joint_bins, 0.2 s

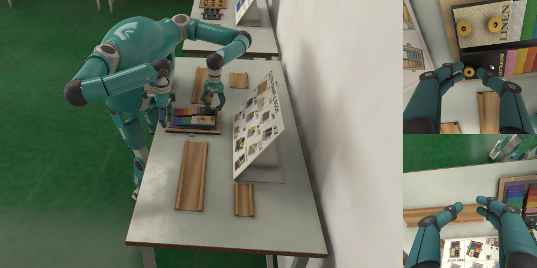R joints 92 78 -51 116 101 -100 -64, 434 -246 997, 0 1 -100, -57 82 0, 23, tips 0 -21 145, 12 19 146, -12 20 147. L joints 98 45 -66 107 -92 95 -69, 439 49 912, 0 0 -100, -88 -47 0, 22, tips 0 21 145, 12 -19 147, -12 -19 146. Torso joints 431. Base. Camera 1231 -956 1813, -50 58 -64, 75 66 1

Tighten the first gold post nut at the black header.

128 128 128 128 128 128 128 48 128 128 128 128 128 128 128 128 128 127 127 129 127 127 129 206 46 128 128 128 128 128 128 128 128 128 128 128 128 128
